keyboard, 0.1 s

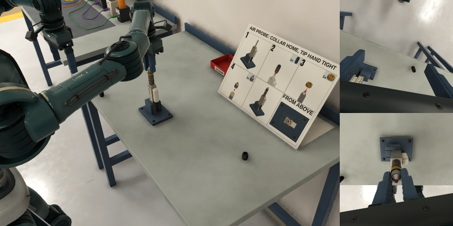R -116 640 1064, 0 100 0, 70 0 -71, 18. L -386 560 996, 0 100 0, -66 0 75, 110. Base. Camera 850, -4 62 78, 100 7 0

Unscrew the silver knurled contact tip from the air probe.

R> q12 x18
